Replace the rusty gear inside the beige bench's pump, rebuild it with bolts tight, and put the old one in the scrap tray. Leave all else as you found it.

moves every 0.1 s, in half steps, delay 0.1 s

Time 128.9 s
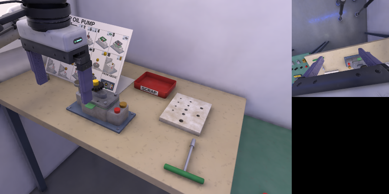C535 R464557334500600500411500546110e426538406

hold
B501498500
B502493500
B504486500
B506479500
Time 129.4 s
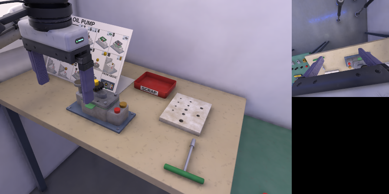C535 R465557334500600500411500546110e427538406

B508473500
B509468500
B510463499
B512459499
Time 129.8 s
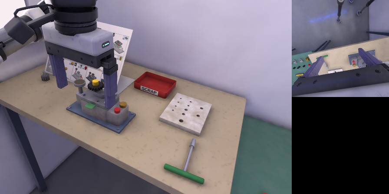C535 R477557332500600500411500546110e438538404

B513457500
B513457500
B512458500
B511460499
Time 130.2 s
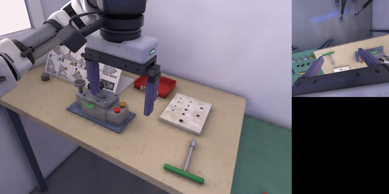C535 R495557328500600500411500546110e455538401

B511462500
B510466500
B508471500
B506477499
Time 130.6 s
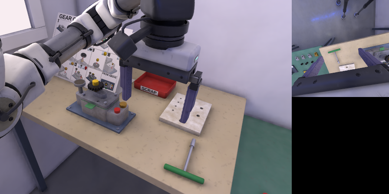C535 R511558325500600500411500546110e472538397

B505484500
B503491500
hold
hold
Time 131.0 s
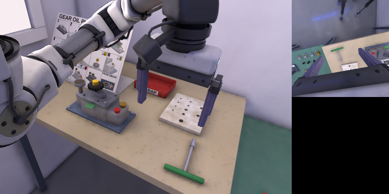C535 R517558324500600500411500546110e479538396

hold
hold
hold
R500496500
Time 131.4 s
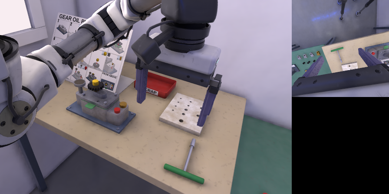C535 R516557324500600500411500546110e479538396

R500482500e500484500
R500466500e500466500
R500456500e500454500
R499458498e500456500
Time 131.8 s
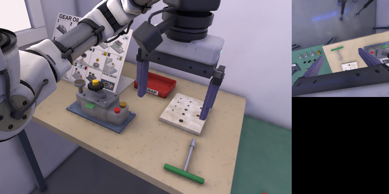C535 R516554324500600500411500546110e479535396

R500468500e500468500
hold
hold
hold
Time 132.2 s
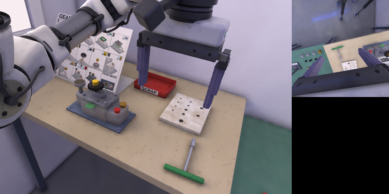C535 R516547323500600500411500546110e479528396

hold
R498500501
R494502509e484496508
R487506520500500500493e465492515
R477512535e433482525
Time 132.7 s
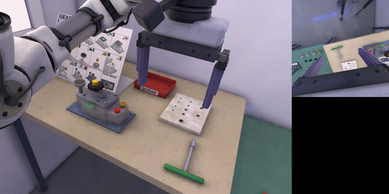C535 R516548324500600500411500546110e478528396

R467516549500500500486e403476530
R455520568e366474531
R446526580500500500489e343476524
R442530588e330478511
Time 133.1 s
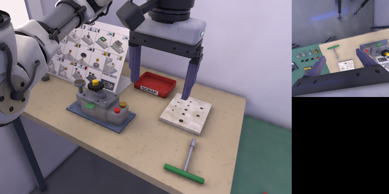C535 R511550332500600500411500546096e459524402

R441532586500500500493e330478495
R442530588e339482480
R443526587500500500492e358496473
R442526588e370506465
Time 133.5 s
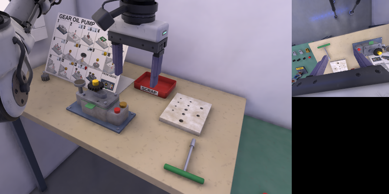C535 R498557351500600500411500546080e425520402

R439526587501500502492e378510458
R440526589e387498450
R443526587500498500493e406512455
R443526587e417510453
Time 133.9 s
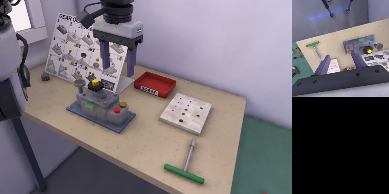C535 R485563369500600500411500546064e400522393

R441528586500500500492e424510450
R440528589503500501500
R444530589503500501495
R451540580
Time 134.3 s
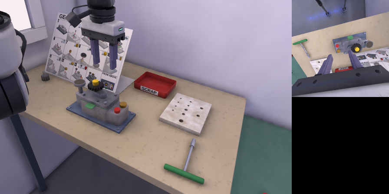C535 R473568387500600499411500546049e384525384

R455550568
R464558548
R474556530
R486544516
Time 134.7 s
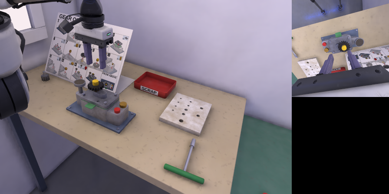C535 R464578401500600500411500546044e377534380

R494528509
R496512505
hold
R500500500
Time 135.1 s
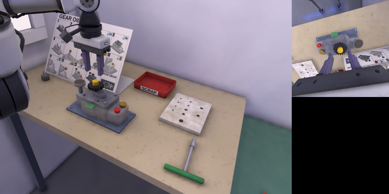C535 R462584404500600500411500546044e376538379

hold
R500502500500500500503
R500506500
R502514499500500500495
R502526499
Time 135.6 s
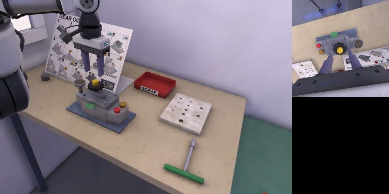C535 R462585404500600500411500546047e375538379

R502536499500500500488
R500540500
R500538500500500500486
R500530500
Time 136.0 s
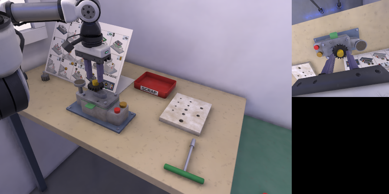C535 R462592404500600500411500546033e375541379

R500520500
R500510500
hold
hold
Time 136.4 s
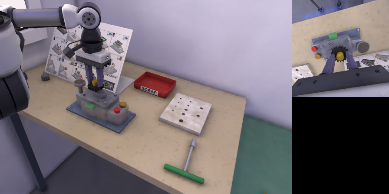C535 R462596403500600500411500546033e375544379

R500498500500500500466
hold
hold
hold
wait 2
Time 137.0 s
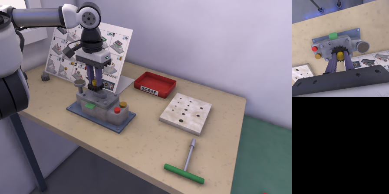C535 R462596403500600500411500546021e375544379

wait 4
R503496501
R500494500
R500490500
R500490500
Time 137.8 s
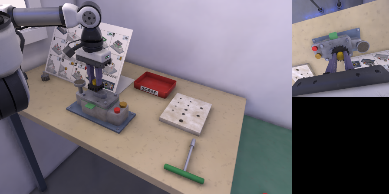C535 R462595404500600500411500546021e375543379

R500488500
R500492500
R500492500
R500492500
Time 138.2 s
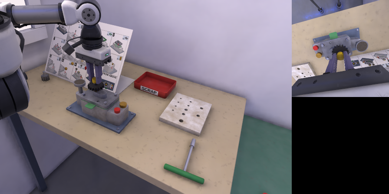C535 R462593404500600500411500546021e375542379

R500490500
R500492500
R500492500
R498494501
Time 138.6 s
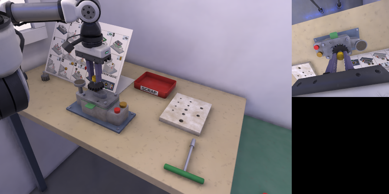C535 R462592403500600500411500546021e375541379

R498494501
R500496500
hold
hold
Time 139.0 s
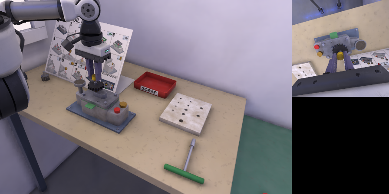C535 R462590404500600500411500546021e375541379

hold
R501490502
R506484501
R526488496
R551500487
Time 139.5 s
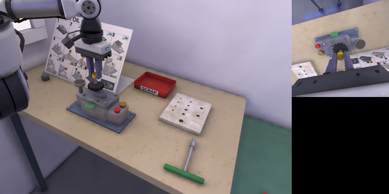C535 R463588404500600500411500546021e376540379

R576508481
R591510479
R598510476
R602510474
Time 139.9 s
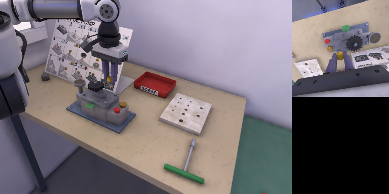C535 R479590400499600500411499546021e387538389

R603514476
R601520480
R592536481
R583550482
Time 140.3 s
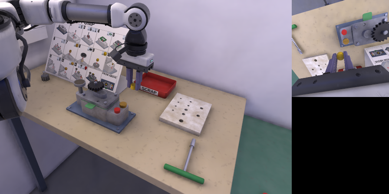C535 R497592396499600500411499546021e407537400

R568568484
R553582491
R537594496
R525598499
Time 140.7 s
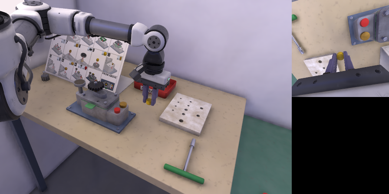C535 R512608393499600500411499546021e422543405

R513586499
R503568498
R498546497
R498528497
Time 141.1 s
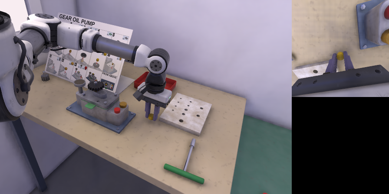C535 R515624392500600500411500546021e426552405

R499512498
hold
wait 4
R500502500
R498504501
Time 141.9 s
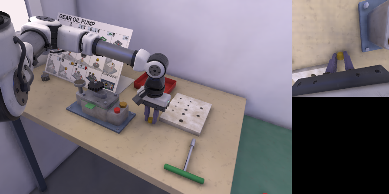C535 R514627392500600500411500546021e426553405

hold
R500502500
hold
R502502499
R500504500
R500504500
